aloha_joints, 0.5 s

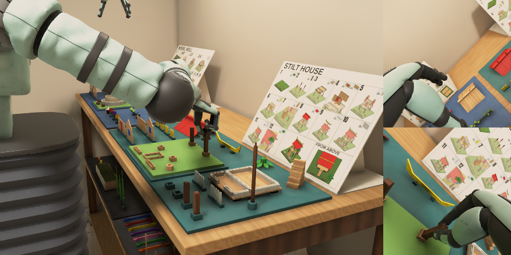R joints 58 27 -63 95 55 -103 109, 513 -43 82, 1 -3 -100, 100 -8 1, 0, tips 13 28 104, 14 45 106, 5 37 56. L joints -12 98 47 115 125 -99 58, 375 417 410, -1 0 -100, -100 0 1, 81, tips 13 10 103, 18 -89 104, 3 -90 105. Torso joints 304. Base. Camera 77 -902 388, 40 87 -28, 91 -41 0
[-0.208, 1.709, 0.821, 2.008, 2.175, -1.719, 1.019, 1.00, 0.013, 0.010, 0.103, 0.018, -0.089, 0.104, 0.003, -0.090, 0.105, 1.007, 0.478, -1.094, 1.656, 0.958, -1.795, 1.903, 0.00, 0.013, 0.028, 0.104, 0.014, 0.045, 0.106, 0.005, 0.037, 0.056, 0.304, 0.000, 0.000, 0.000]

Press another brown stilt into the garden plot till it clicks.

[-0.208, 1.709, 0.821, 2.008, 2.175, -1.719, 1.019, 1.00, 0.013, 0.010, 0.103, 0.018, -0.089, 0.104, 0.003, -0.090, 0.105, 1.015, 0.482, -1.080, 1.671, 0.981, -1.820, 1.907, 0.00, 0.015, 0.048, 0.097, 0.018, 0.025, 0.097, 0.005, 0.038, 0.052, 0.304, 0.000, 0.000, 0.000]
